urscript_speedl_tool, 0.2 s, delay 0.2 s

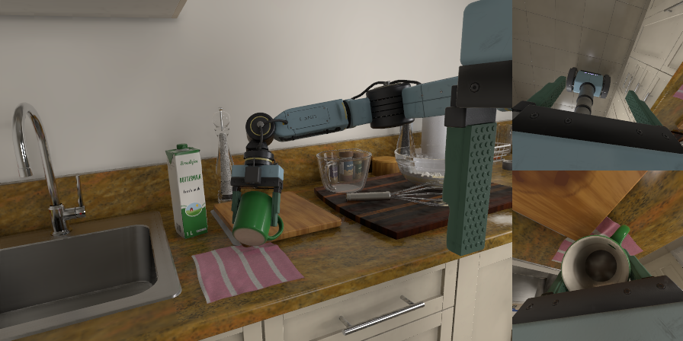R -20 269 683, -12 91 -40, 96 0 -28, 78. L 140 85 123, 0 100 0, -36 0 93, 110. Camera 343, -1 22 97, 100 6 0

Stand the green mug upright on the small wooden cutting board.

speedl(in_tool([0.068, 0.012, -0.065, -0.03, 0.67, 0.00]), a=5) # right
rq_move(97) # right
speedl(in_tool([0.000, 0.000, 0.000, 0.00, 0.00, 0.00]), a=5) # left
rq_move(0) # left
